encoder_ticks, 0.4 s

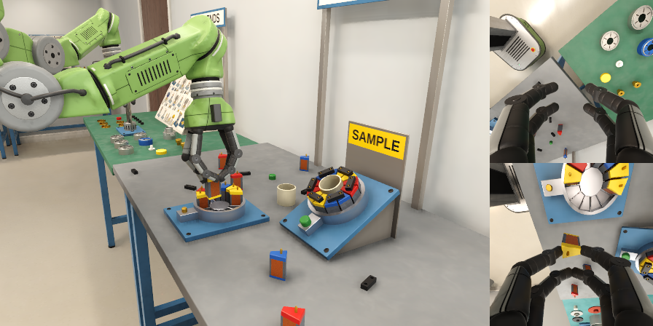R joints -5 -35 77 69 107 147 127, 414 -220 1022, -2 -22 -98, 100 -10 0, 22, tips 18 -18 146, 18 20 146, -18 6 142, -18 -5 142. L joints 45 -23 88 48 129 147 -52, 387 458 1080, 11 -9 -99, 64 77 0, 40, tips 18 28 147, 18 -28 147, -18 -28 146, -18 28 147. Torso joints 848. Base. Camera 143 -831 1263, 46 83 -31, 87 -48 -1
1988,1645,2922,2836,3268,3722,3488,22,18,-18,146,18,20,146,-18,6,142,-18,-5,142,2564,1788,3050,2598,3514,3726,1461,40,18,28,147,18,-28,147,-18,-28,146,-18,28,147,848,0,0,2048

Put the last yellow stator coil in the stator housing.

1853,1707,2885,2799,3312,3673,3458,7,18,-2,140,18,-3,137,-18,-1,139,-18,2,139,2565,1786,3050,2599,3515,3726,1461,40,18,28,147,18,-28,147,-18,-28,146,-18,27,147,848,0,0,2048
